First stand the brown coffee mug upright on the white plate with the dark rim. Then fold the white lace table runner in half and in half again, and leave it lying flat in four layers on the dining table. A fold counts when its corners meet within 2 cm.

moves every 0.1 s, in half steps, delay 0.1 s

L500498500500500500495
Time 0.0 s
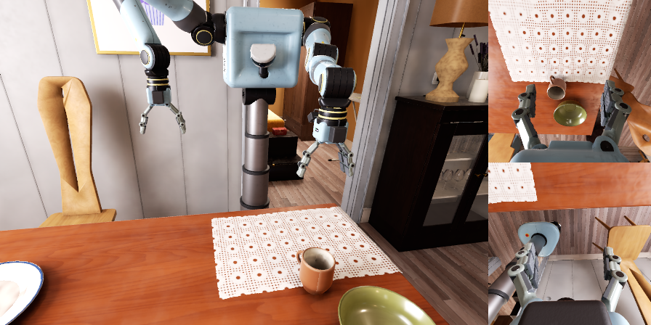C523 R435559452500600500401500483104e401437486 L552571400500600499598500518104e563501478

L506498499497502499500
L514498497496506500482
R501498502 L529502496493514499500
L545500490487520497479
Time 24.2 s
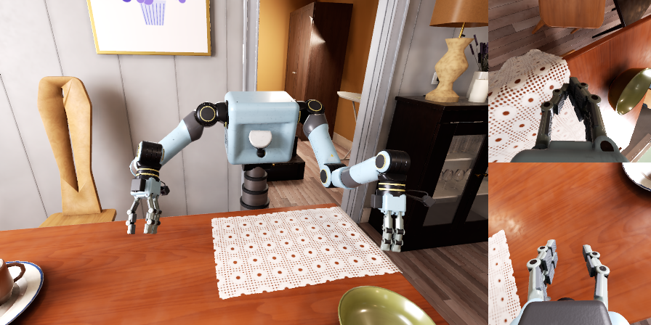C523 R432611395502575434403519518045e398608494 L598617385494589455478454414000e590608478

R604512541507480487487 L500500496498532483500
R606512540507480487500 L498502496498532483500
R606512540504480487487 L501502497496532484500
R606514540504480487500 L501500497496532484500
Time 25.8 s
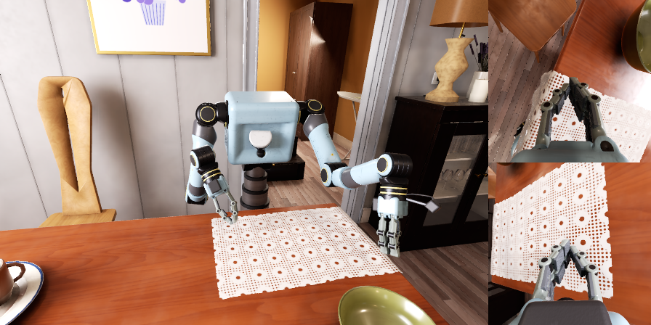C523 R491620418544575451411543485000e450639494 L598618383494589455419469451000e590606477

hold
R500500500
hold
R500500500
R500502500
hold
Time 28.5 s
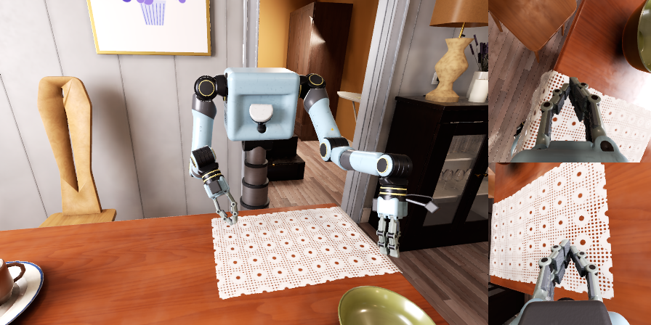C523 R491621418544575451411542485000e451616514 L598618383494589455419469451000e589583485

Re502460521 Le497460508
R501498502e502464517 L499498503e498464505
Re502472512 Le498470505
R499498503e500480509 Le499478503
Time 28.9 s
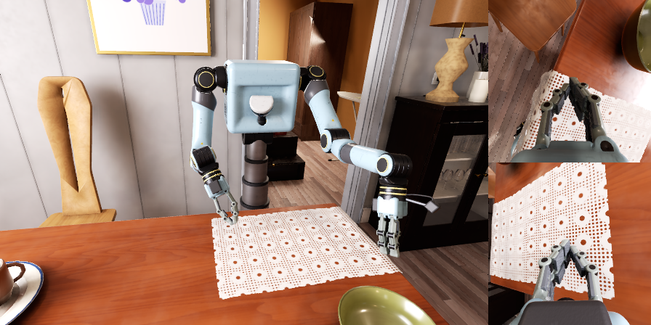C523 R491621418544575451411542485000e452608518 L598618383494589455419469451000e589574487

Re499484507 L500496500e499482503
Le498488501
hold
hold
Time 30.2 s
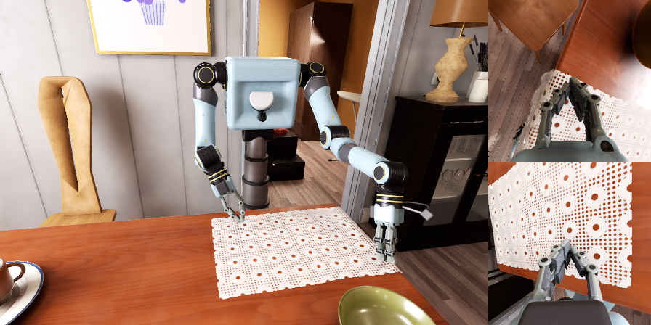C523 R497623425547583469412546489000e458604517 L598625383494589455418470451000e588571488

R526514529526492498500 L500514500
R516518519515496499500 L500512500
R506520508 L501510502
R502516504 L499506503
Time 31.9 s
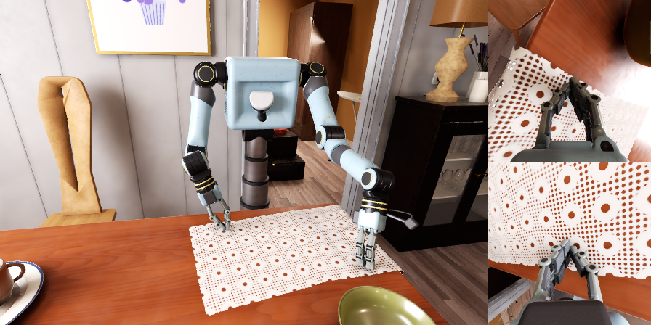C523 R482628420540589478409536481000e448601508 L583628382482586453430455444000e584572487

R435510453487484514500 L455502505507484521500
R440510450486484516500 L461504507507482521500
R445510445486484516500 L464504509508482520500
R450510443486480516500 L469502514508480520500
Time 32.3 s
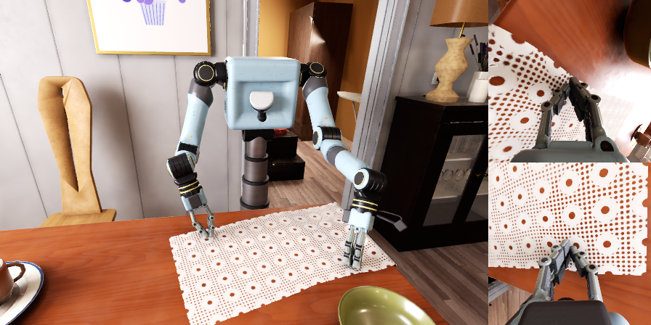C523 R470628410534590474409525468000e440597502 L574629383475585454445448435000e581573488

R456510442483478515500 L474502516510480520500
R462510441483478515500 L479502520513478520500
R469510440483478515500 L482500523513478520500
R477510438481478516500 L486500525515476519500
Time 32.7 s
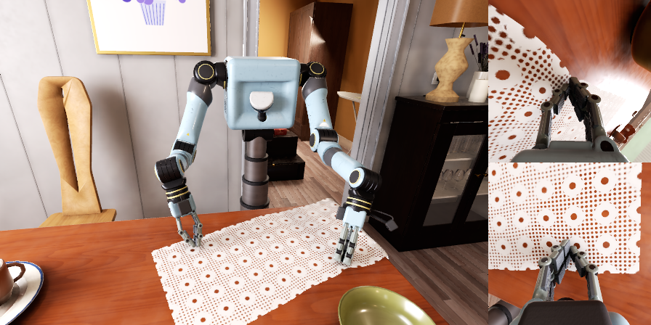C523 R462627398529591470413512452000e439592494 L569629387469584456464447423000e579576491

R484510439481476516500 L489502526516476519500
R492510441482474518500 L491502530518476518500
R497510438481474516500 L493502531518476518500
R504510439480474517500 L497502533518474518500
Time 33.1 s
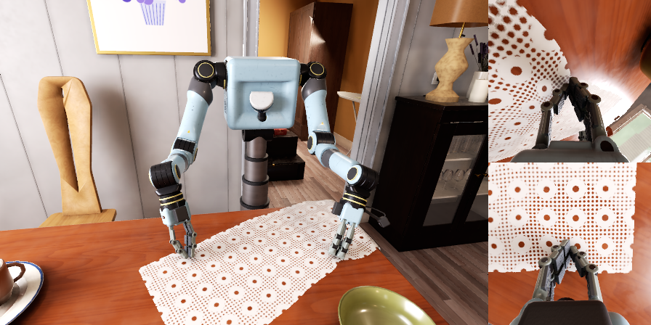C523 R459627387525590465423497437000e441588486 L567628393466585460485453413000e578580495

R510510441480474517500 L498502535520474517500
R519510441480474517500 L498502535522476516500
R524510442481474515500 L499504537523476515500
R531510446481474515500 L501504536523474513500
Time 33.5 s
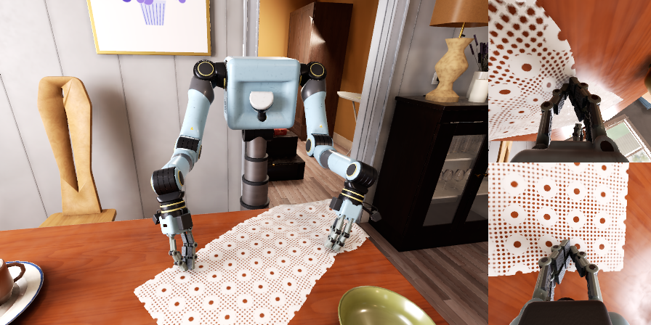C523 R461626375521589458437479425000e447583479 L566628401463586465507465407000e578585499

R534510449480474517500 L500504538524474512500
R542510451480472517500 L500504543525474509500
R546510454479472516500 L500504543525474509500
R548510457481472515500 L500504543525474509500
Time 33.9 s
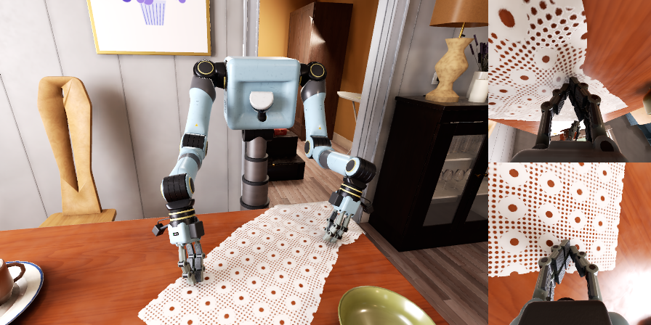C523 R468626365519585452457463418000e454578472 L566628409462588471527481406000e578588503

R549510464481474516500 L500504543526476507500
R550512470483476515500 L500504538525478505500
R546510476484480513500 L500504534522480504500
R532510483489486510500 L499504525517486502500
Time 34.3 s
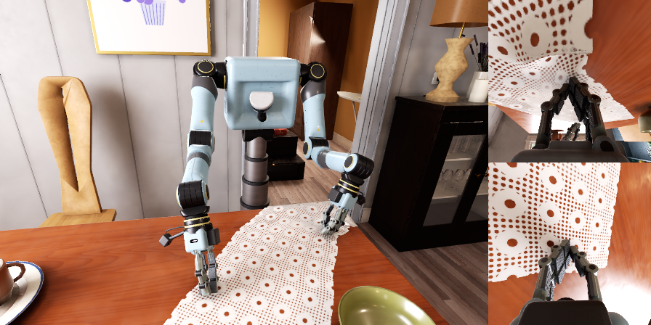C523 R477627357518581445477449417000e461573468 L566628417462590479544498410000e577590506

R522510491494490505500 L498504517511492503500
R512510496496494502500 L497504508505496502500
L499504503
hold
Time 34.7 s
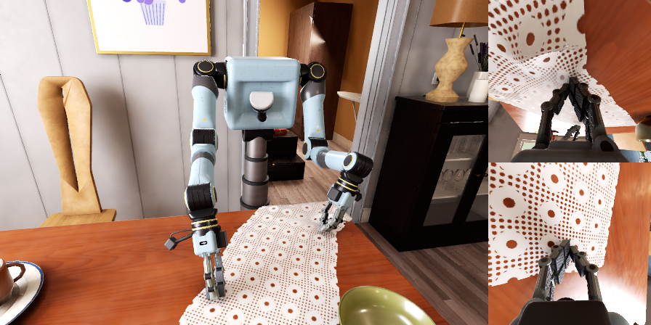C523 R481627355518579442484444419000e464571467 L566628420462591483549504413000e577591507

hold
hold
hold
hold
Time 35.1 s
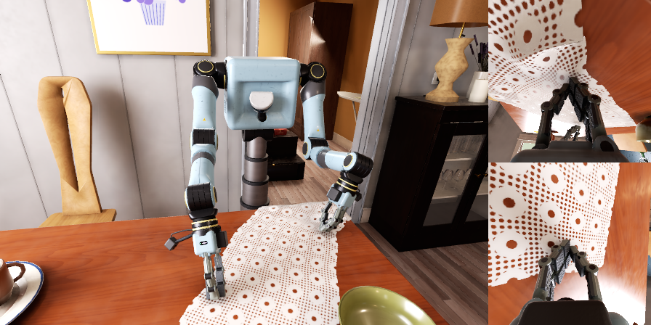C523 R481627355518579442484444419000e465571467 L566628420462591483549504413000e577591507

hold
hold
hold
hold
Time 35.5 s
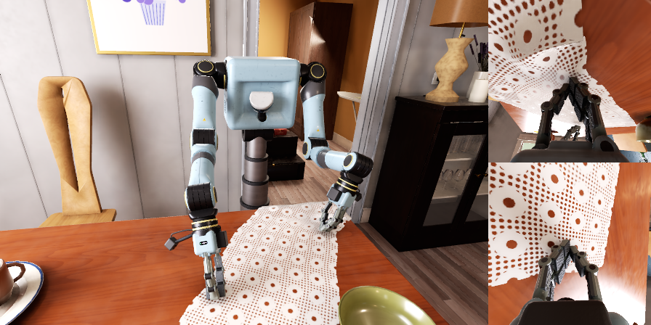C523 R481627355518579442484444419000e464571467 L566628420462591483549504413000e577591507

hold
hold
hold
hold
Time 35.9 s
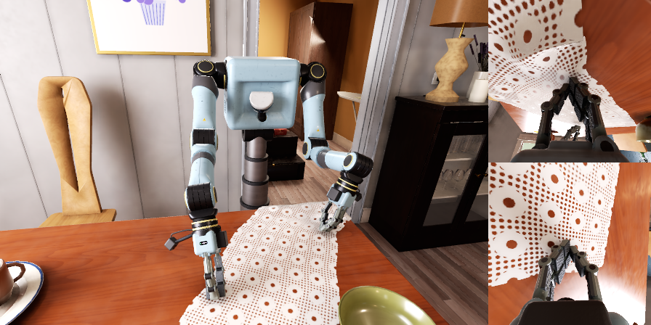C523 R481627355518579442484444419000e464571467 L566628420462591483549504413000e577591507

hold
hold
R499510503 L497504504
R497510504 L493504508
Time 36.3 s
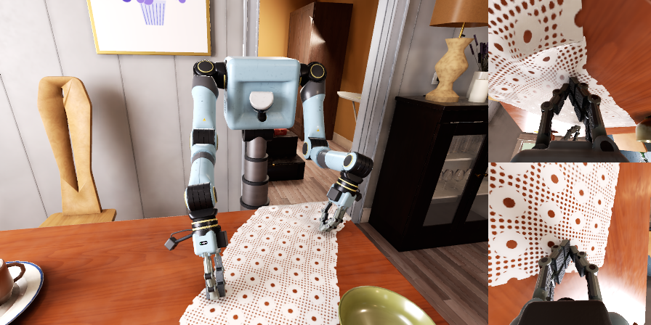C523 R481627355518579442484444419000e464571467 L566628420462591483549504413000e577591507

R493508508502498499500 L487504514503498501500
R489508513502496499500 L481504519501496502500
R487506514 L480504522500496500500
R487506514502498499500 L482504521
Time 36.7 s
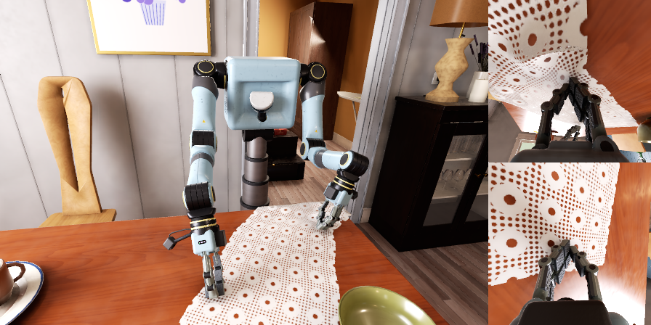C523 R480627356519579442486444418000e464573468 L564628423462591482551504414000e575592509

R490506507502498499500 L485504515
R494506505 L489504510
hold
hold
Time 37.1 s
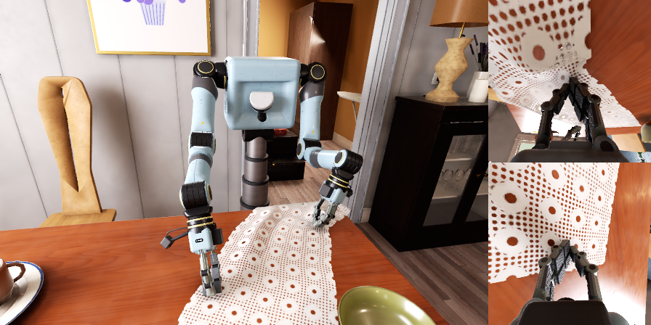C523 R478627358520579443487444418000e462575470 L561628425463591482552504414000e572594512

hold
hold
hold
hold
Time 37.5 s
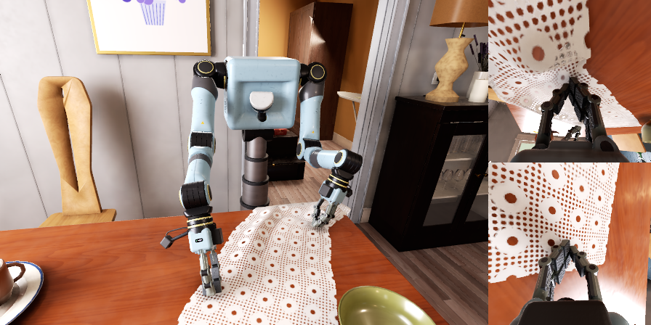C523 R478627358520579443487444418000e462575470 L561628426463591482552504414000e572594513

hold
R496506502
hold
R497500504 L497496499
R498490505 L495484496
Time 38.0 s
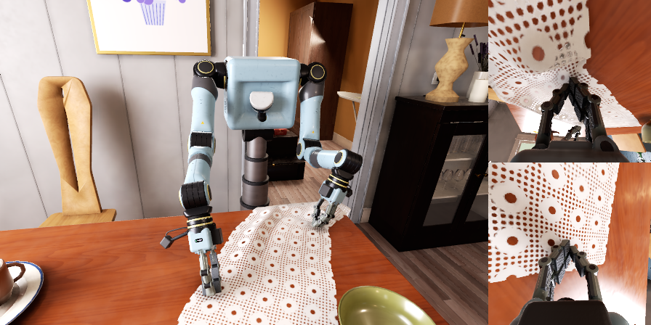C523 R478627358520579443487444418000e462575470 L561628426463591482552504414000e572594513

R502478512502500499514 L498470488499502498514
R507466526504502500508 L500464482500510496508
R511472546513506503518 L501472477500520491518
R514484562520510503500 L501484472502526486500
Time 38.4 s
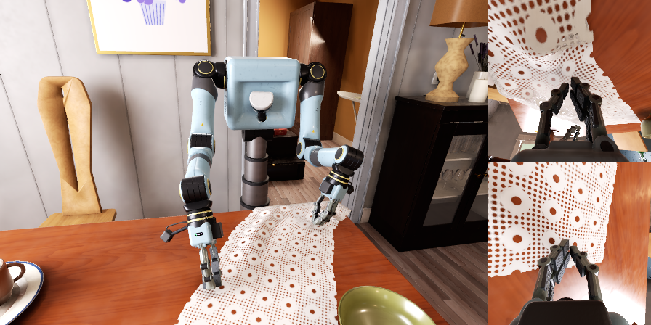C523 R479623361520581444486446417006e461578472 L561623423463592483549504413006e571592509

R517498572522512504523 L503492471501530484522
R519502576525512505500 L502492470501530484500
R520500578525512505514 L503494471499530485512
R519498576525512505500 L501494472498530483500
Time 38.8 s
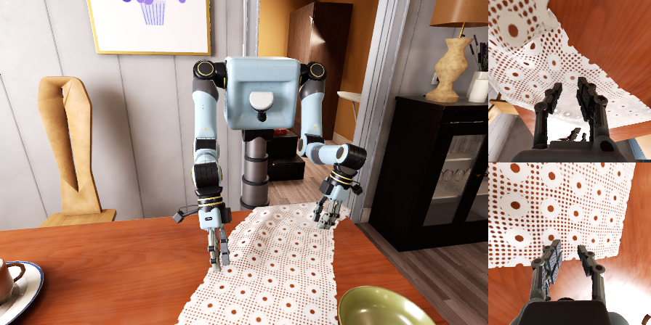C523 R482621373514587453482456412030e465584479 L561621418470595490533501406029e571585500

R520500578525510505520 L500496473498530483518
R520500578525510505500 L497496472499530485500
R520500578527512504519 L494500476501530484520
R520500578527512504500 L493502477500530482500
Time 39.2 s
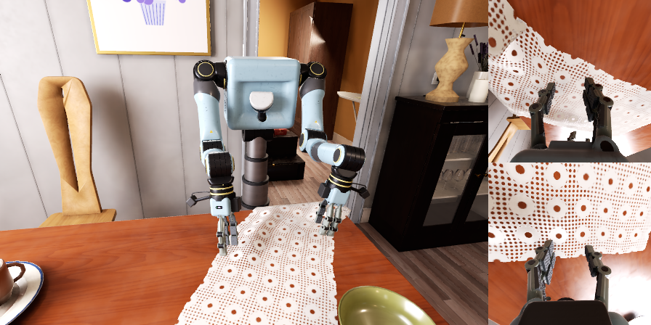C523 R487621391508595470475472407056e471588484 L561620411480598496509498400053e569577492

R519500576525512505519 L491502478498530483521
R520500578525512505500 L491502478499530485500
R520498573525510505516 L493502479499528485518
R518498565522510504500 L493502481498526488500
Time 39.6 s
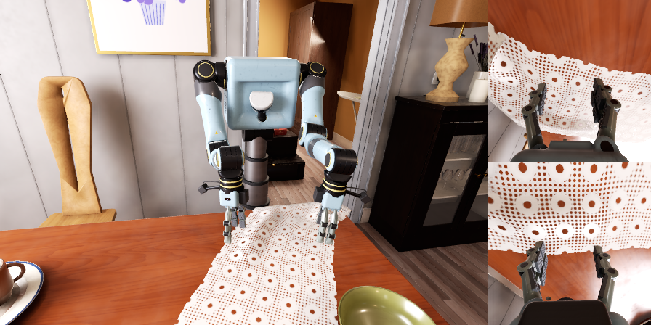C523 R491622407503599486467488406081e477590489 L560621406492600500486499401080e566569486

R513498552518508504507 L493502486499520489508
R509498536513504503500 L495502491499514494500
R506498520508502503500 L499500494498508496500
hold
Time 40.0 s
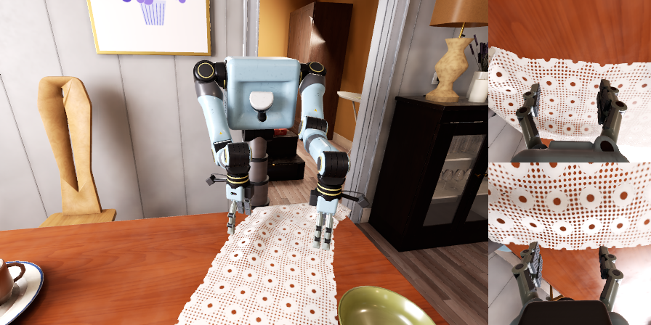C523 R494621417500600497463498407094e481591492 L558621403499600501472500404094e564563482

hold
hold
R504508503500504500500
R506520503500506500500
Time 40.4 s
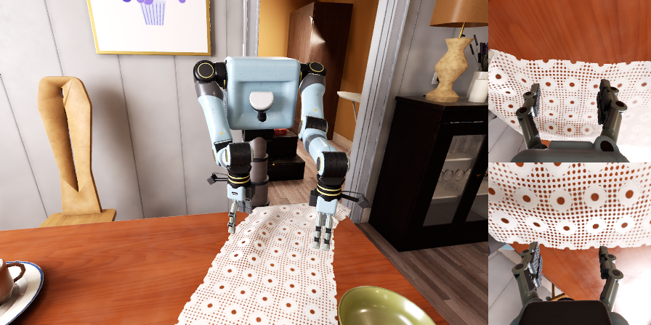C523 R495622418500600500462500408094e482591492 L558622403500600500470500405094e564563482

R509532504500508500500
R510538506500508500500
R507532505
R503520501
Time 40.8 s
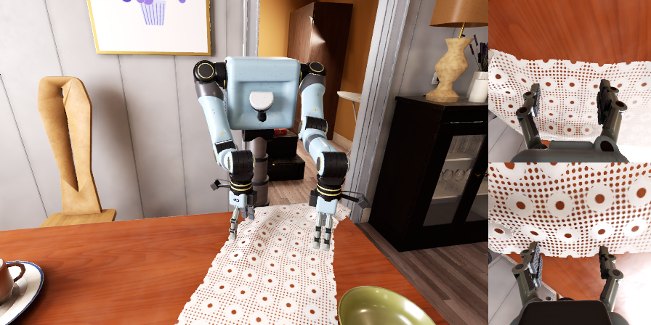C523 R496629419500600500457500410094e482592494 L558622403500600500470500405094e564563482

R500510500
R498506501
R499504503
hold
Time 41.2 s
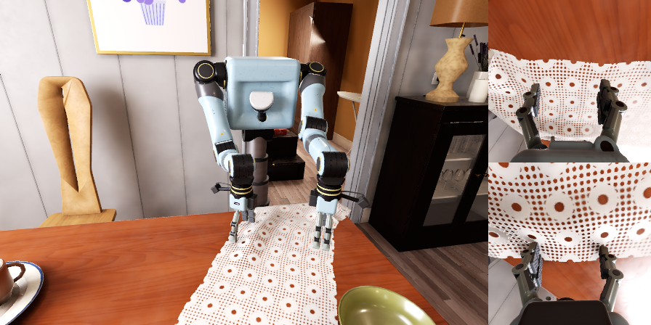C523 R496631419500600500457500410094e482592495 L558622403500600500470500405094e564563482

R500502500502502499500
hold
hold
R494504505
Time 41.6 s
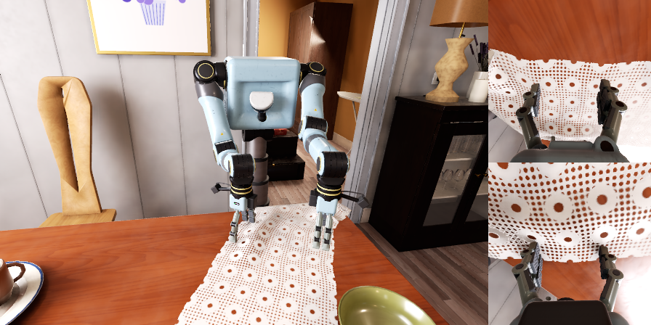C523 R497631419500600500456500410094e482592495 L558622403500600500470500405094e564563482

R487504509
R483504511
R486504507
R491504505
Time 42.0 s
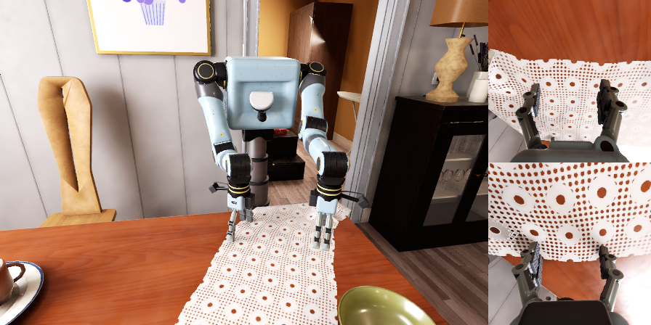C523 R494631420500600499456499410094e481593496 L558622403500600500470500405094e564563482

hold
hold
R497504504502500499493
hold
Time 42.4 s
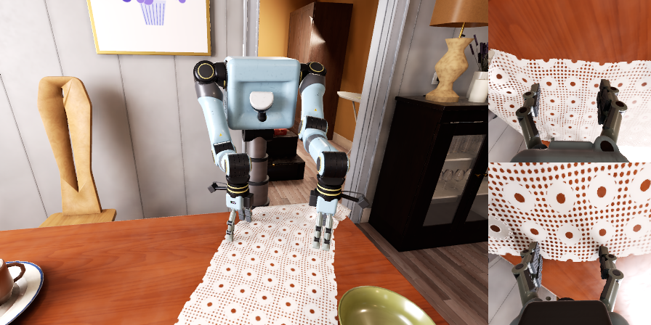C523 R494631420500600499456499410094e480593497 L558622403500600500470500405094e564563482

hold
R499504503
R499504503504500500492
R499504503503500501493
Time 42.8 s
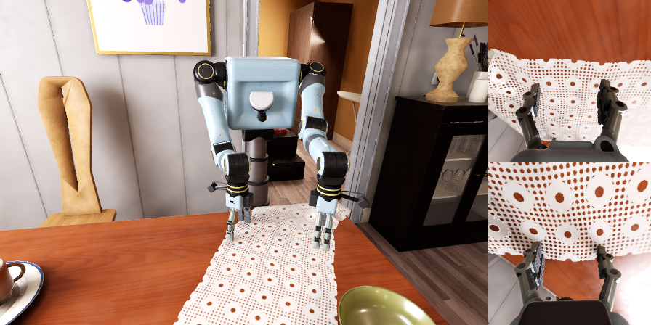C523 R494630420500600498456499410088e480594497 L558622403500600500470500405094e564563482

R500504504503500501492
hold
R499502503504500498490
R500502504504500498492
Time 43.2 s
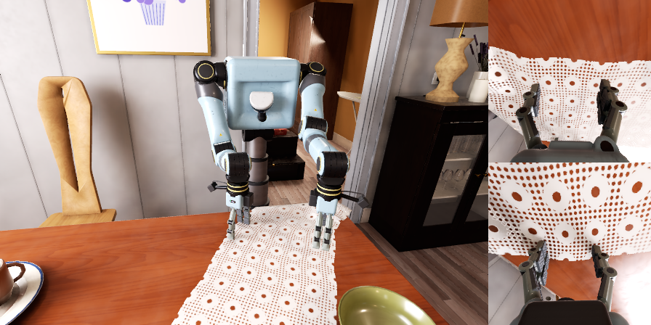C523 R493630420500600498456498410073e480594497 L558622403500600500470500405094e564563482

hold
hold
R499504503503500501493
hold
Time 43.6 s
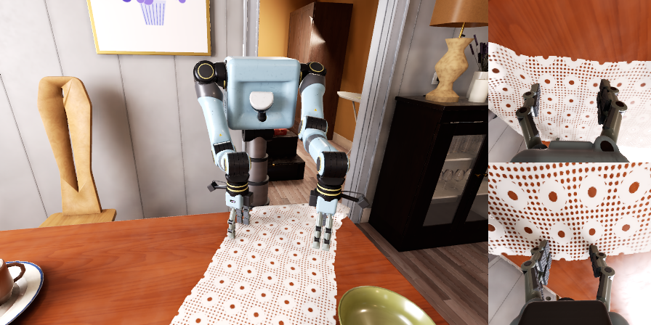C523 R493630420500600499456499410066e480594497 L558622403500600500470500405094e564563482

hold
R502504504
R502504504504500498494
hold
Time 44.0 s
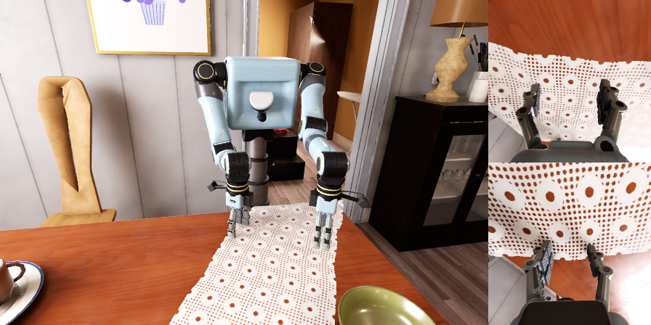C523 R494630420500600499456499410059e480593497 L558622403500600500470500405094e564563482

R499504503
hold
R500504504503500501494
hold
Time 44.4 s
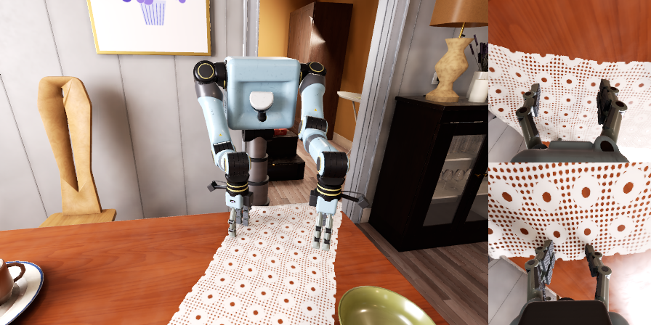C523 R494629420500600499456499410055e480593496 L558622403500600500470500405094e564563482

R499502503
R499502503
R499502503502500499494
hold
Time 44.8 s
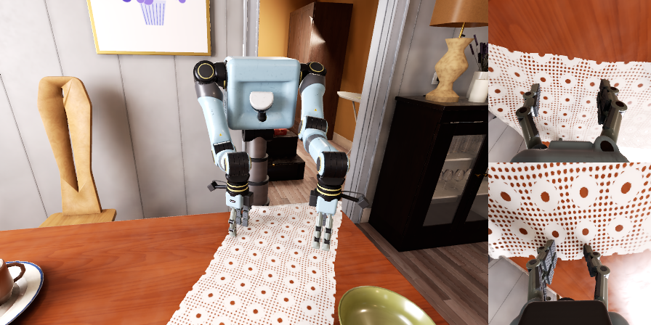C523 R494629420500600499456499410048e480593496 L558622403500600500470500405094e564563482

hold
hold
R499502503503500501493
hold
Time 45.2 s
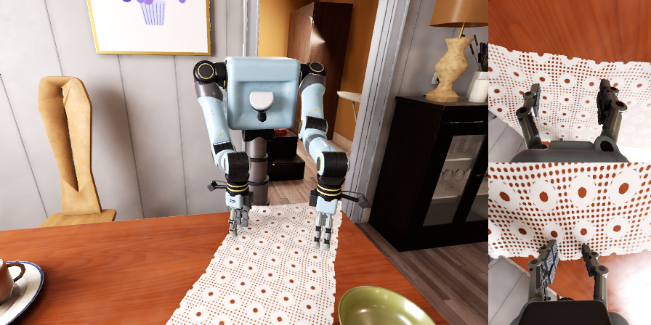C523 R493629420500600499456500410042e480593496 L558622403500600500470500405094e564563482

R501502502500500500500
hold
R501502502500500500493
hold
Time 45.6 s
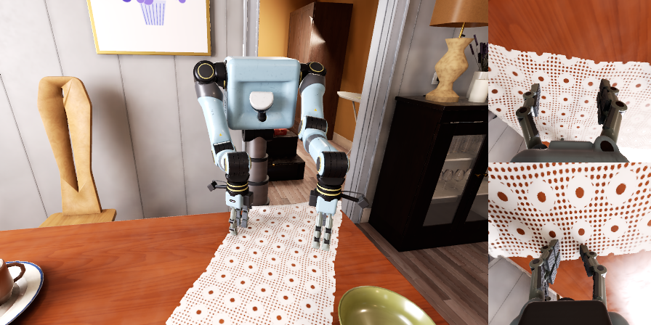C523 R493629420500600499456499410035e480593496 L558622403500600500470500405094e564563482

hold
hold
R498502501502500499493
hold
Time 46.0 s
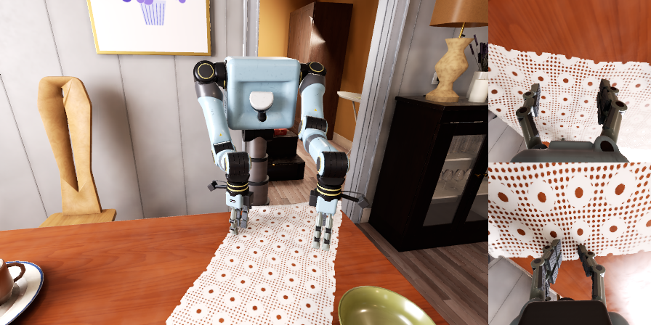C523 R494629420500600499456499410030e480593496 L558622403500600500470500405094e564563482

hold
hold
R501502502500500500493
hold
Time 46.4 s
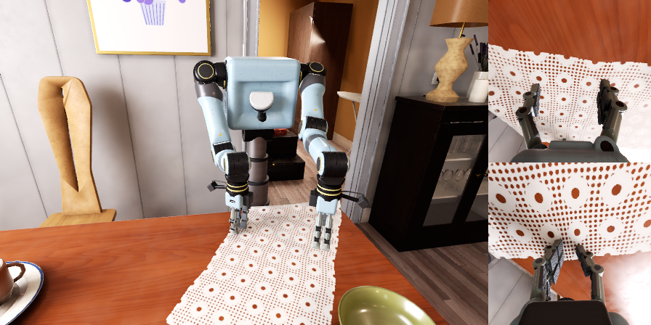C523 R493629420500600500456500410022e480593496 L558622403500600500470500405094e564563482

hold
hold
R500502500500498500494
hold
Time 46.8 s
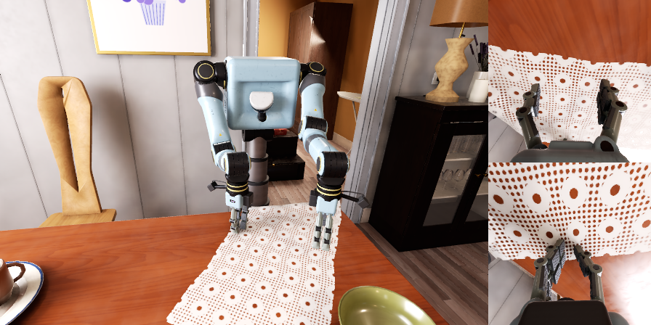C523 R494629420500600500456500410017e480593496 L558622403500600500470500405094e564563482

hold
hold
R499502503501500502496
hold
